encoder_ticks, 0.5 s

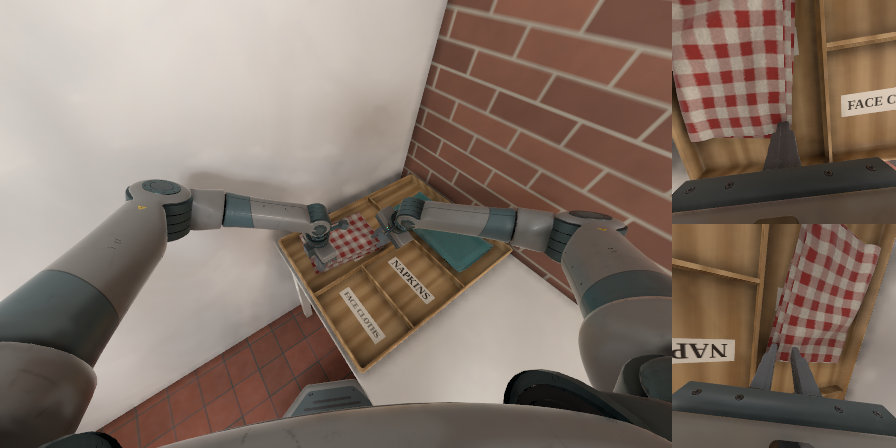R joints 57 44 -87 98 50 -55 -54, 635 -223 842, 33 17 -93, 83 42 37, 26. L joints 73 10 -112 85 74 -64 19, 555 -6 822, 0 0 -100, -89 -46 0, 0. Torso joints 859. Base. Head -7 51. Camera 132 -10 1579, 63 -7 -78, -11 -99 0
2694,2553,1056,3159,2615,1425,1430,26,2880,2165,769,3012,2889,1322,2259,0,859,0,0,2048,1974,2624

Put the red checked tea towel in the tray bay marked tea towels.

2778,2502,1040,3106,2784,1260,1357,26,2878,2165,768,3007,2891,1323,2256,0,859,0,0,2048,1974,2624
